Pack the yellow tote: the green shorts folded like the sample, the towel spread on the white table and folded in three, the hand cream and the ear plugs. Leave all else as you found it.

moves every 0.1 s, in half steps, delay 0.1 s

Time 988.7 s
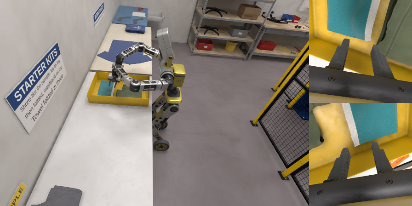C543 R425758629475597500403475500040e485704684 L425758578475597500597525500040e484708522

R500474507 L499472495
hold
hold
hold
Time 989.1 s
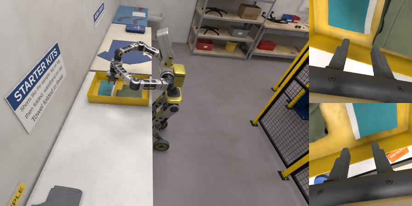C543 R426753630480598500402480500040e485703683 L425753577480598500598520500040e484707523

hold
hold
R500500500
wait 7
R486536492500500500480 L493532507500498500480
R473572483500500500468 L486564519501498498467
R468596476501500498500e480542460 L482584529
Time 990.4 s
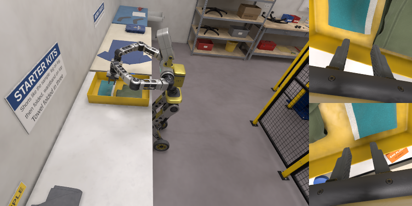C543 R424758629480598500402480500007e483707681 L424758578480598500598520501010e483710525

R469598474502500501495e482542456 L483584532500500500495
R472596476 L487584529
R472596481 L488580528
R477588488 L492566521
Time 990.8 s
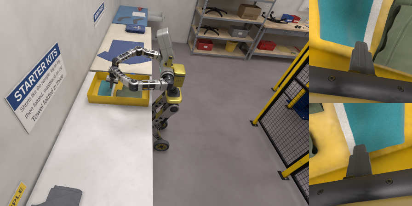C543 R417779624480598501402480500000e480717671 L421776584481598500598519501000e480719533

R485574493 L497550512e498518515
R492552498 L500536504
R498538499500500500500 L499526502
R500524500 L500520500
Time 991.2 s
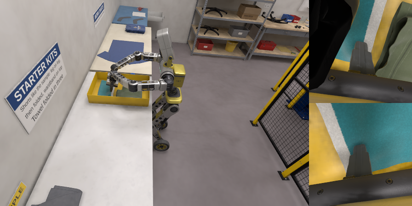C543 R415793622480598501402480500000e480725667 L420786587481598500598519501000e480723535

R500516500e500502496 L501516498
R500508500 L500516493
L497520489
L499522483
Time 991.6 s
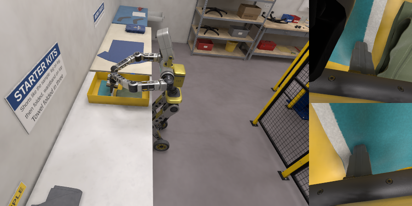C543 R415796622480598500402480499000e480725666 L420790586481598500598519501000e480725535

L499518478
L500516474
L501514472
L502510471
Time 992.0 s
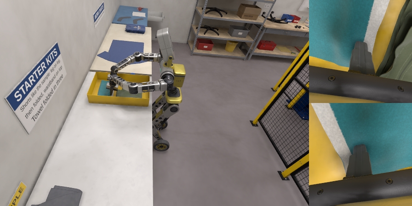C543 R415796622480598500402480499000e480725666 L420794581481598500598519501000e481726531

L503506469
L501504468500500500500
L500504469
L502502471
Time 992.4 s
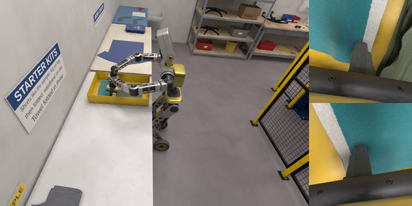C543 R415796622480598500402480499000e480725666 L421794575480598500598520501000e483727525

L502500473
L500492477
R502502501 L500482481
R502488501 L499464490
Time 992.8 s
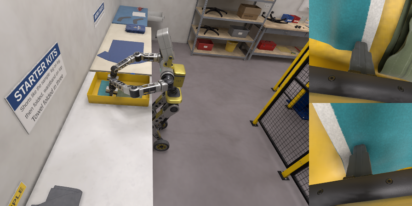C543 R415796622480598500402480499000e480725666 L421793569480598500598520501000e484726521

R503468502 L501448498
R507440504 L505436508e501462494
R513418510 L509430512
R515408514 L511432513
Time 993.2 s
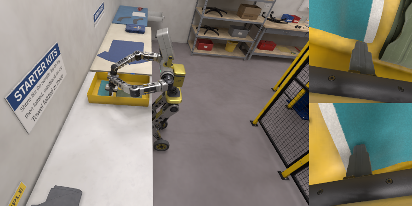C543 R416786623480598501402480499000e480718670 L422782569480598500598520501000e484719519

R518416513 L512444512
R511444509 L506466506
hold
hold
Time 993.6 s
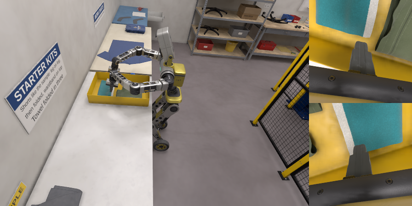C543 R419772625480598500402480500000e481712675 L423772571480598500598520501000e484715519

hold
R510484506499500497514 L505486499500500500514
R521466515499500497513 L512472496499500497500
R529456522499500497500 L517462492
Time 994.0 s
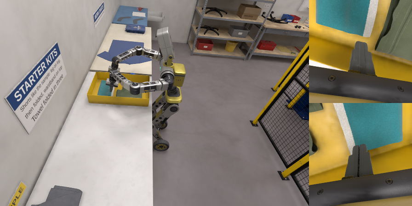C543 R420770626481598500402481500014e482710677 L424770571481598500598519501014e485714518

R533458527499500495510 L518462490499500497507
R537466532500500493500 L519460488499500497500
R541474537500500493513 L522458488500502496508
R547484543500500493500 L526458485500502496500
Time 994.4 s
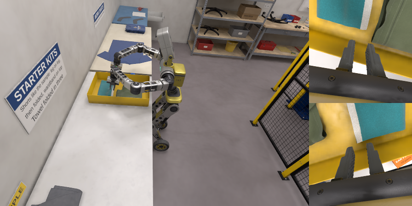C543 R427762632485599500401485500035e485707687 L428762569483598500598517501029e486710515

R551488550500500493515 L528458482500500496508
R554492557500500493500e534490559 L530458481500500496500
R557494561501500491513 L533460480499500495506
R558496562501500491500 L535462477499500495500
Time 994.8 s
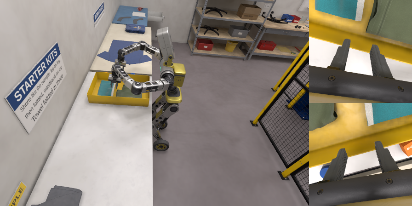C543 R438759644489599500401489500063e493705700 L434753565486599500599514500043e489707510

R558496559500500493509 L536464475500500493506e517480475
R555498555500500493500 L537466474e522478471
R554502550500500493506 L540468473499500495505
R552512546500500493500 L538470472500500493500
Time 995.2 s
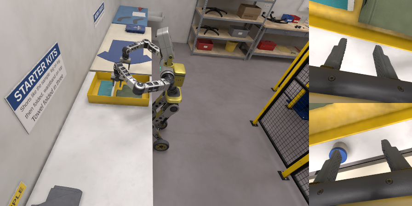C543 R450759656494600500400494500079e503706711 L442745560489599500599511500054e494703504

R549520542501500494504 L537472474501500494504
R545530537501500494500 L536478475500500496500
R541534532 L533482476500500496500
R536534529500500496500 L531484477499500495500
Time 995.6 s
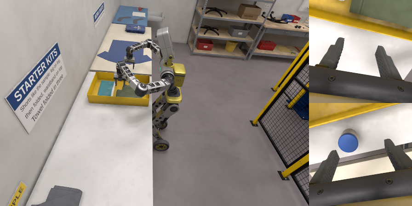C543 R460764665498600500400498500083e511709719 L451740554493600500600507500058e499702499

R530528523 L529486480
R518518513499500497500 L517492487
R507506504498500499505 L505498496500500500505
hold
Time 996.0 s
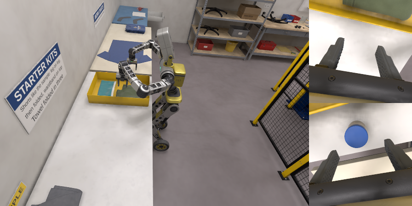C543 R465769669500600500400500499083e515711722 L455737551495600500600505500058e501701496

hold
R500500500500500500497 L500500500501500498497
hold
L500500500500500500500
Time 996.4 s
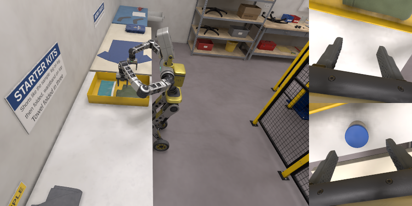C543 R465768669500600500400500499085e515711722 L455737551495600500600505500060e501701496

hold
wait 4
L500498500
hold
hold
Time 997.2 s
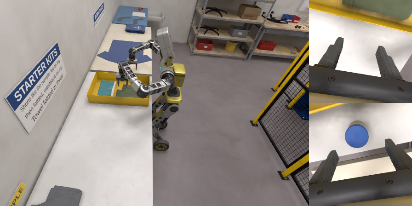C543 R465769669500600500400500500085e515711722 L455737551495600500600505500060e501701496

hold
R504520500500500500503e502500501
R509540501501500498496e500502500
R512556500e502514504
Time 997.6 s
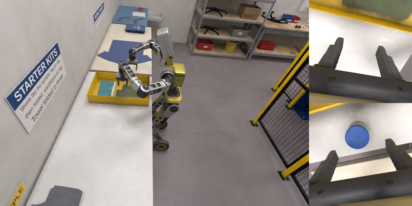C543 R466773669501600500400501500081e515711722 L455737551495600500600505500060e501701496

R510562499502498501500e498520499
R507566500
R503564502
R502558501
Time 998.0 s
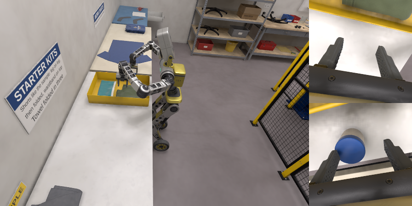C543 R468784669500600501400500499081e515715722 L455737551495600500600505500060e501701496

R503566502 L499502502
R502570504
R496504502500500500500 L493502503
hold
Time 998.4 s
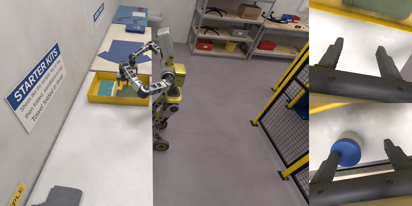C543 R468785669508600500400508498081e513716720 L456737551495600500600505500060e501702496

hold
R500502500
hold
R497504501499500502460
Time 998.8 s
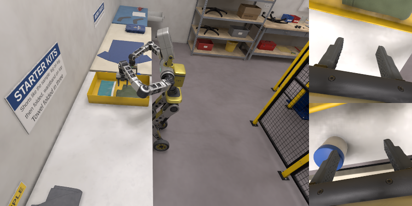C543 R467785669504600501400504498081e513716721 L455737551495600500600505500060e501701496

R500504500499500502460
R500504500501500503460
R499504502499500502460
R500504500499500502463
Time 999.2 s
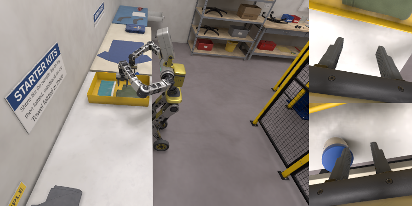C543 R467785669504600500400504498007e514716721 L455737551495600500600505500060e501702496

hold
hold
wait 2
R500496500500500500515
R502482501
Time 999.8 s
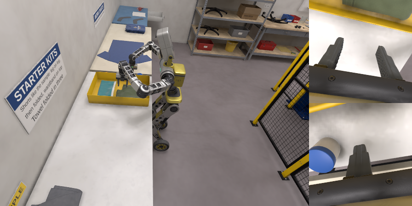C543 R467785669503600500400503498000e514716721 L455737551495600500600505500060e501701496

R506468501499502502530
R512462503500502504500
R518464504500502504529
R528470503
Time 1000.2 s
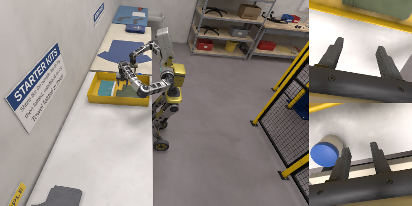C543 R469778670501600500400501499051e518714723 L455737551495600500600505500060e501701496

R539478505500500500525
R548486506
R552492506500500500509e542496519
R550502507e537496513
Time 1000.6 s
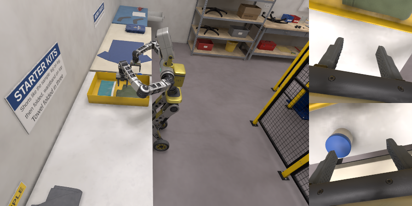C543 R478774671500600500400500499099e525714727 L455737551495600500600505500060e501701496

R544512506500500500503
R536520503
R528520503
R517514503
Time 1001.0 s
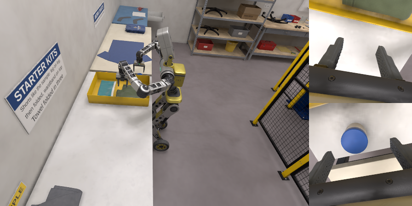C543 R486777672500600500400500499102e531715729 L455737551495600500600505500060e501701496

R506506501
hold
hold
hold
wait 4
